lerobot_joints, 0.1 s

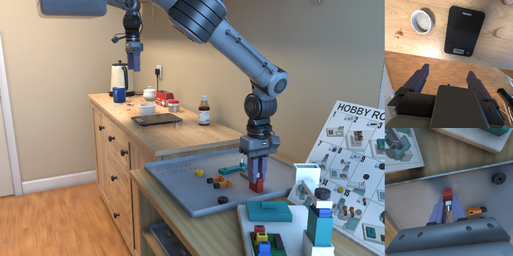R joints 39 54 -71 74 -58 -19 8, 420 -412 46, 0 1 -100, -100 -3 0, 19. L joints 5 91 -21 118 -75 -6 117, 319 473 283, 0 0 -100, 0 -100 0, 94. Torso joints 743. Base. Camera -132 -1178 441, 40 88 -26, 91 -42 0
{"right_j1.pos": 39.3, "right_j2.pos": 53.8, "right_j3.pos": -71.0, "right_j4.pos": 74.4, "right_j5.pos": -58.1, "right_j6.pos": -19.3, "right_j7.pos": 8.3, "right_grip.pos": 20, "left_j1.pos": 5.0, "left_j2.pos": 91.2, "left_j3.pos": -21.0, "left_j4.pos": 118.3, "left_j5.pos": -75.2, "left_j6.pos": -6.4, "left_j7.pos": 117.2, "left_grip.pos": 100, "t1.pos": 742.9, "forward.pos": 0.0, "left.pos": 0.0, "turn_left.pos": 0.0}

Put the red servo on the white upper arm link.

{"right_j1.pos": 39.7, "right_j2.pos": 54.9, "right_j3.pos": -70.4, "right_j4.pos": 76.4, "right_j5.pos": -59.5, "right_j6.pos": -19.5, "right_j7.pos": 9.4, "right_grip.pos": 0, "left_j1.pos": 5.0, "left_j2.pos": 91.1, "left_j3.pos": -20.9, "left_j4.pos": 118.3, "left_j5.pos": -75.4, "left_j6.pos": -6.5, "left_j7.pos": 117.2, "left_grip.pos": 100, "t1.pos": 743.0, "forward.pos": 0.0, "left.pos": 0.0, "turn_left.pos": 0.0}
